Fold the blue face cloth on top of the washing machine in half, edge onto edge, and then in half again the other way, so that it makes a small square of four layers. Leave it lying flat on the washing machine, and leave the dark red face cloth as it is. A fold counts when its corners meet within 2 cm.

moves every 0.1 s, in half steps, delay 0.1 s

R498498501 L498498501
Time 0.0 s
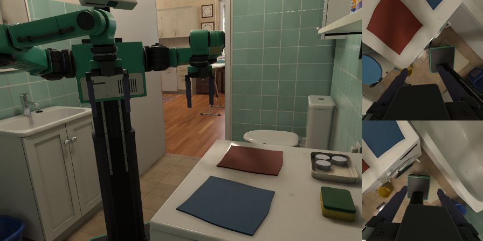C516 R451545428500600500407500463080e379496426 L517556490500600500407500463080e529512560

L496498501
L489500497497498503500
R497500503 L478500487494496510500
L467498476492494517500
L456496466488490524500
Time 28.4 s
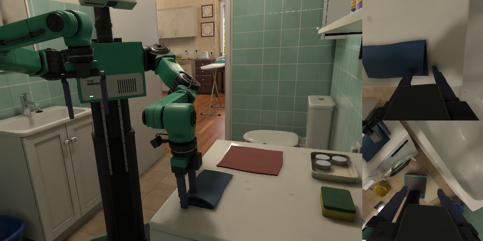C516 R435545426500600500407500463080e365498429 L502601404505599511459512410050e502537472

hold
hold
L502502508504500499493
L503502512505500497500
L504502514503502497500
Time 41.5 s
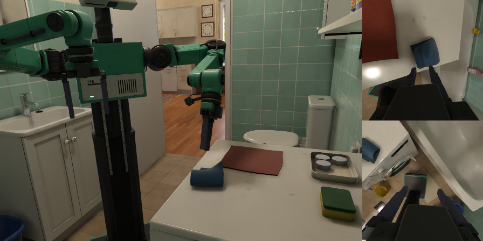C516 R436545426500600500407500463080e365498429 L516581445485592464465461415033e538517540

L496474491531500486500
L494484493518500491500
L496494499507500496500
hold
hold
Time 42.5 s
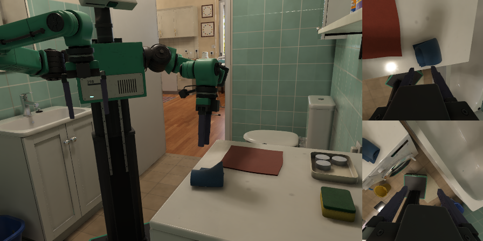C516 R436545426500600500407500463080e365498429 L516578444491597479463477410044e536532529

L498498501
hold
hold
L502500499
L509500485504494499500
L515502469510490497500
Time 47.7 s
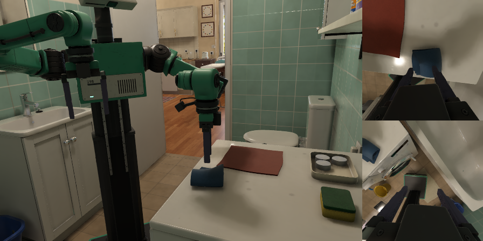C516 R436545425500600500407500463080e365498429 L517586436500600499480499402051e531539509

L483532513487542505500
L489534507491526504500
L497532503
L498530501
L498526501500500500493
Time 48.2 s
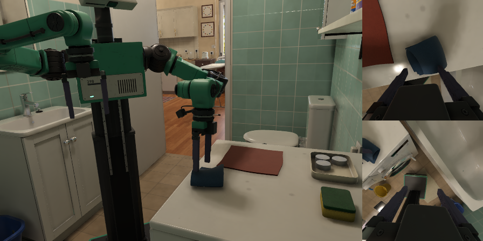C516 R436545426500600500407500463080e365498429 L514595438494599490455488412080e532541517

L496516499
L495506497498500501486
L497500495496500501500
L497500495496500501492
L497500495
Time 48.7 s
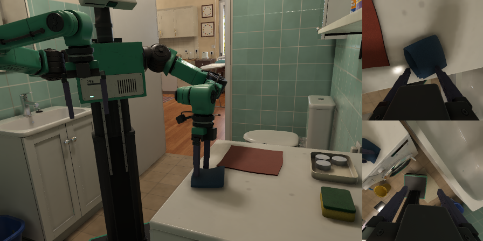C516 R436545426500600500407500463080e365498429 L513598437494599488454486412059e532542517

L495500495498500501494
L495500495497500503500
L495500495497500503494
L497500495496500501500
L497500497496500501500
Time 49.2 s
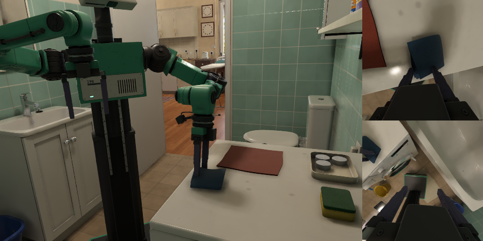C516 R436545426500600500407500463080e365498429 L512598435492599485455483412048e532542517

L498500499
hold
hold
L498492501
L498484501501500502503
L498478501
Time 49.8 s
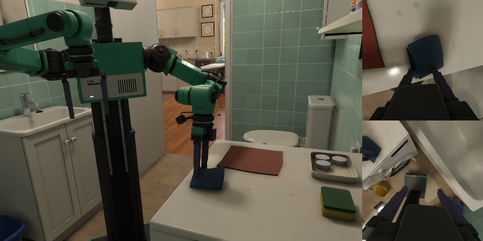C516 R436545426500600500407500463080e365498429 L512597435492598483455481413048e532541518

L499474502502500499505
L501466504503500497500
L501460504505500497503
L499454504511500495500
L499456504513500493500
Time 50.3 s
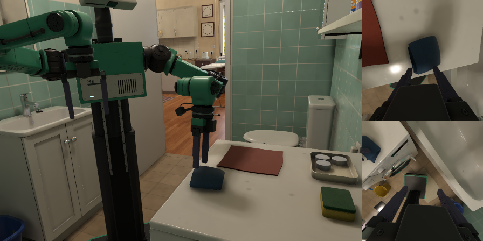C516 R436545426500600500407500463080e365498429 L512588435493599487455485412056e532540514

L501472502509500496500
L499490502
hold
hold
L482506517501494498487
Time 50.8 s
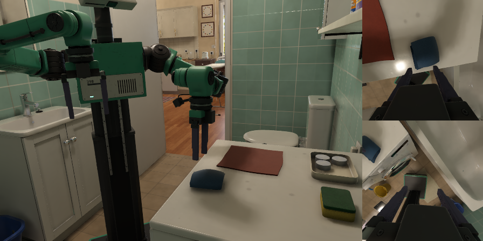C516 R436545426500600500407500463080e365498429 L512584435495600492454491411056e532539511

L464516528505488497464
L457528534509482496500
L457540532511480495468
L473548522507486496500
L490550511503492497500
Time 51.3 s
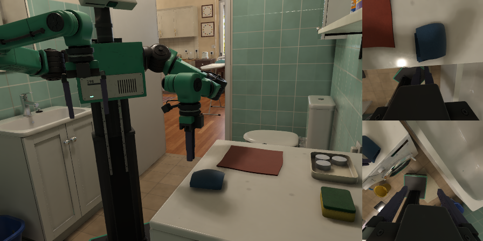C516 R435545426500600500407500463080e365498429 L503591442500600499466499406009e530544512

L499546502502496499500
L502540501e498506501
L508526500
L515510500498500501503
L516504500500500500503
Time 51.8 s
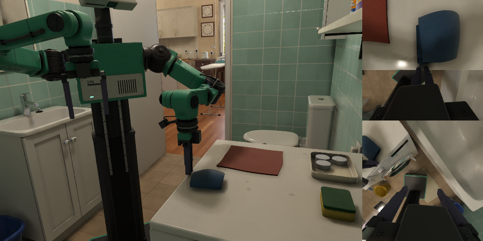C516 R436545426500600500407500463080e365498429 L504602442500600500469500405009e529545513

L518500499500500500503
L518498497500500500496
L516498498
L510498499498500499497
L502498501
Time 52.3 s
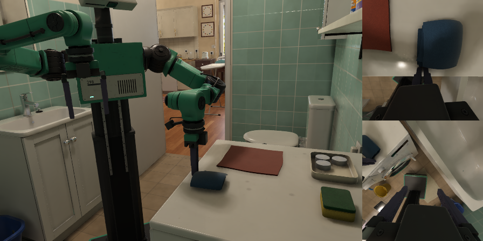C516 R436545426500600500407500463080e365498429 L509602442500600500469500405000e530544513

L491494504500500500507
L483488505
L482470503
L488452501500500500515
L495436503
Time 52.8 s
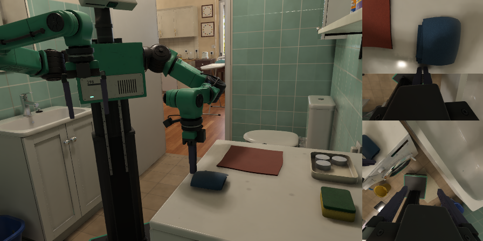C516 R436545426500600500407500463080e365498429 L506597442500600500469500405017e530543512

L499428502500500500511
L501434502e511472487
L502448501e513466488
L501472502e508478492
L499490502
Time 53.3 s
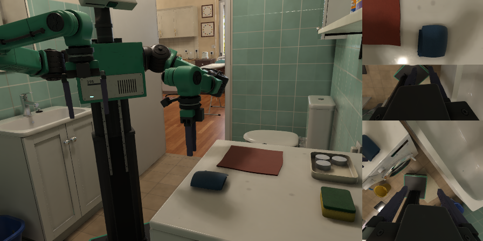C516 R436545426500600500407500463080e365498429 L506582442500600499469499405030e533537510

L499498502
hold
L500500500500504500510
L507504496497518503500
L518510491493536506527
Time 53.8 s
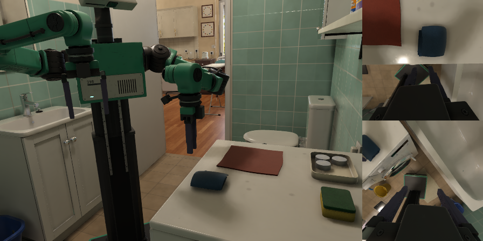C516 R436545426500600500407500463080e365498429 L507582442499600499463499407035e533537511

L524518490489552507500
L524524490486560510513
L516528492486560510500
L510532497489552507500
L504540501493530504500
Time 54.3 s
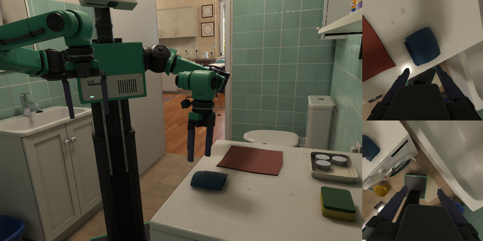C516 R436545426500600500407500463080e365498429 L512589439489599492423486437070e535535517

L498544501496510501500
L496538499
L493528498
L491514496
L488504493
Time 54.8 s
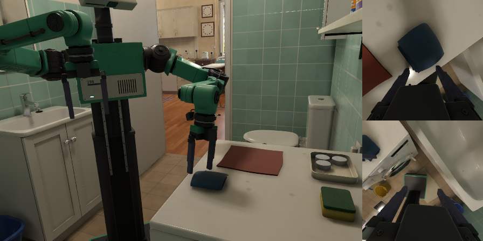C516 R436545426500600500407500463080e365498429 L511598438488599491421485441070e534538517

L483500492500500500500
L483498492
L485498491
L487498491
L492498494
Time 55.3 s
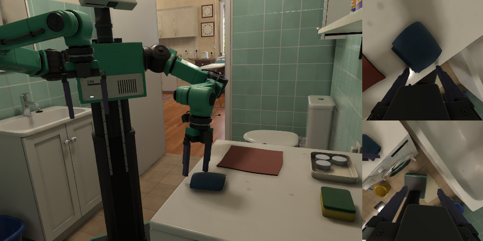C516 R436545426500600500407500463080e365498429 L508598436488599491421485441071e532540514

L496496499
L504496507
L511492512
L511476512
L511458510
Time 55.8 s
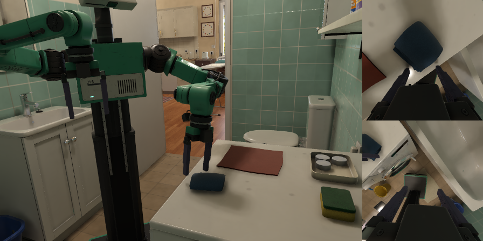C516 R436545426500600500407500463080e365498429 L509596437488599491421484441070e533539515

L505442505
L501432504
L499436502
L499448502
L498470501
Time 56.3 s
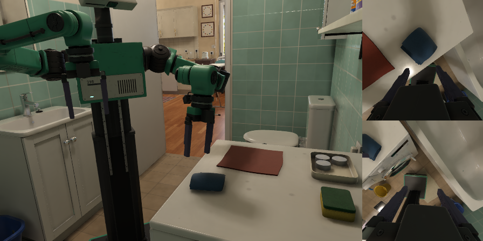C516 R436545426500600500407500463080e365498429 L510580437488599490421485441070e535534515

hold
hold
L501498502
L501498502500502500500
L502504501500514494500
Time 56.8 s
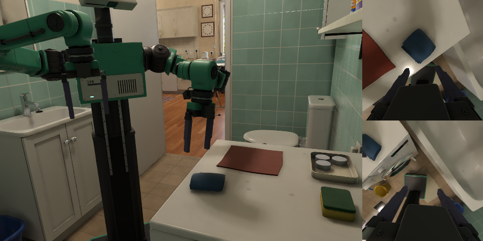C516 R436545426500600500407500463080e365498429 L510579437488599491420485442070e535534514

L506510498503530487503
L509516496504546482500
L511520495503556481500
L512524497503558479500
L510526497502558477500e496500485
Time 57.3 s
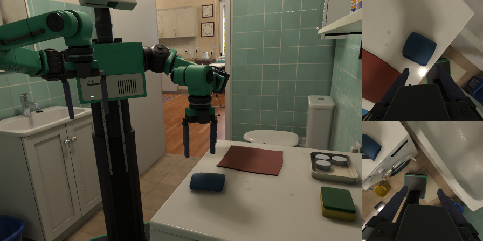C516 R436545425500600500407500463080e365498429 L513584436501600496402500480073e533536509

L506530500502560477500
L504532501503558479503
L502530499503548481500
L500526500502536485500
L499524502500520492500
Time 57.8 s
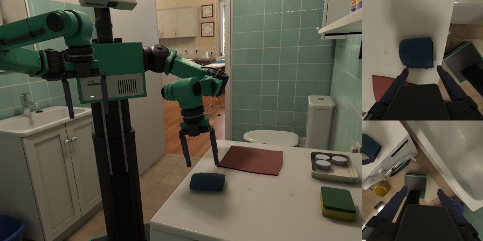C516 R436545426500600500407500463080e365498429 L514592435517598495406518528076e532537507

L499526502
L501526502
L501524502500500500494
L502514501
L504502499497500497488
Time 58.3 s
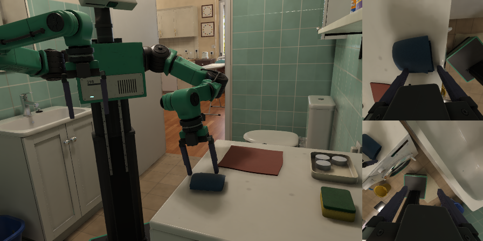C516 R436545426500600500407500463080e365498429 L515599435518598495407519531071e531539508

L504498499
L506498500499500496490
L508500500498500494490
L506500498498500492496
L506500498498500492500
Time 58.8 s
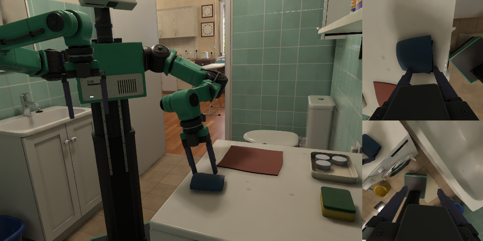C516 R436545426500600500407500463080e365498429 L516599435523597493408524530052e531539508

L506498498498500494500
L504500501499500496500
L501498502498500499507
L497490503
L495482503500500500510
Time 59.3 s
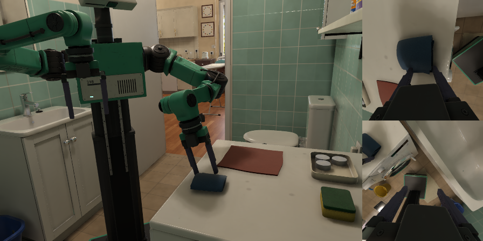C516 R436545426500600500407500463080e365498429 L517598435526596491409527530056e531539508

L495470503501500502500
L494456502502500506500
L495440503505500513500
L495428503507500519503
L496430501507500519500
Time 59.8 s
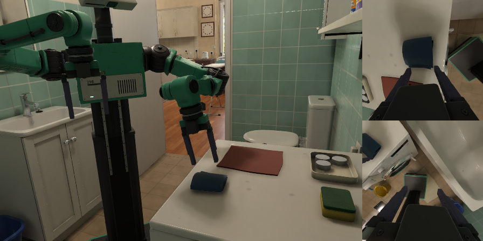C516 R436545426500600500407500463080e365498429 L516585435517598494407518531065e533535507

L498440501506500515500
L499464502504500509500
hold
hold
L498498501
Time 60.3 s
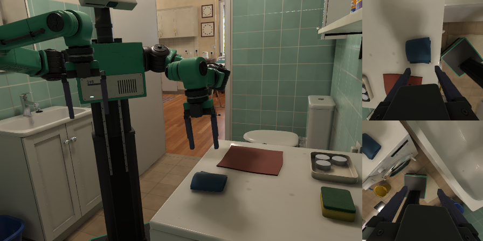C516 R436545426500600500407500463080e365498429 L516577435510599497406510531065e534532506

L498498501498496501500
L496500501499482502500
L494502502497466505503e499498498
L494506500496450507500
L494510500496440507504
L492512500496436507500
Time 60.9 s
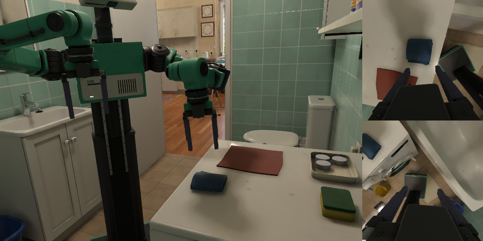C516 R436545426500600500407500463080e365498429 L515578435507600497400507501070e533533506

L492516500496434509500
L494518500494434510500
L494520500494434508504
L494522502494434508500
L494524502494434510500
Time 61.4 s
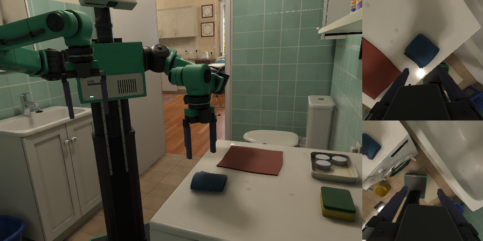C516 R436545426500600500407500463080e365498429 L513583434501600495418498443074e532537508

L496524501496434509500
L498524501496436509504
L498524501496444507500e500508515
L499522502495454505500
L499524502497472503500
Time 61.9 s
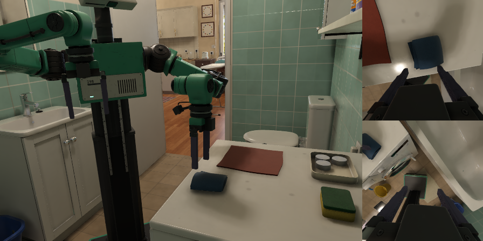C516 R436545426500600500407500463080e365498429 L512590434497599490463490408078e532540512

L499528502
L498530501
L498526501500502500494
L498516499
L497504497498500501488
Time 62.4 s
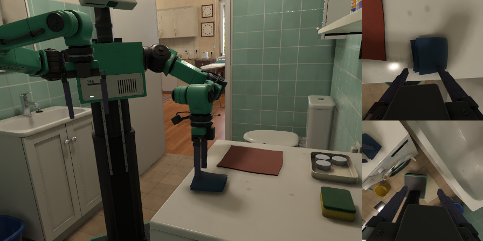C516 R436545426500600500407500463080e365498429 L512598434496599489471489405072e531542513

L497500497496500501500
L497500497496500501490
L497500495496500501490
L497500495498500501495
L497500495496500501500
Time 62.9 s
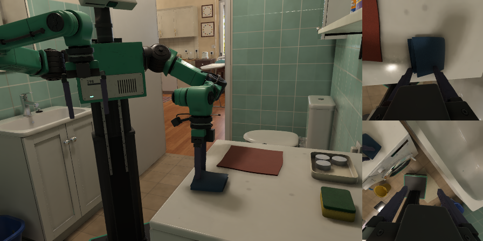C516 R436545426500600500407500463080e365498429 L512598432496599486471486405052e531542513

L497500495496500501500
hold
L499498498
L499492498
L498484501500500500503
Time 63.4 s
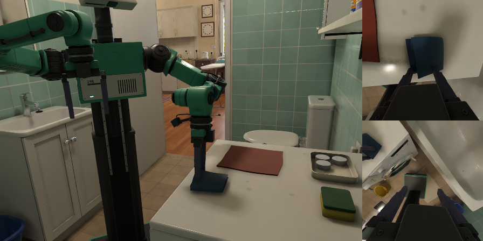C516 R436545426500600500407500463080e365498429 L512598431495599485471484406052e531542513

L498478501
L499474502500500500503
L499466504
L500456506502500499504
L502440508508500498500
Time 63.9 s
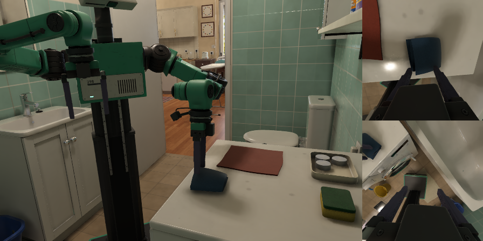C516 R436545426500600500407500463080e365498429 L511591431495599485471484406062e532540512

L502426508512500497500
L499430504512500497500
L499446504510500497500e503474470
L499468502e504478482
L499488502502500499503
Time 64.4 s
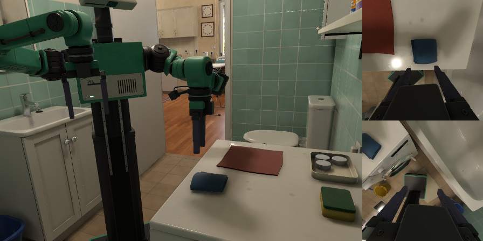C516 R436545425500600500407500463080e365498429 L512574432498600493471492405062e533535506

hold
hold
hold
hold
hold
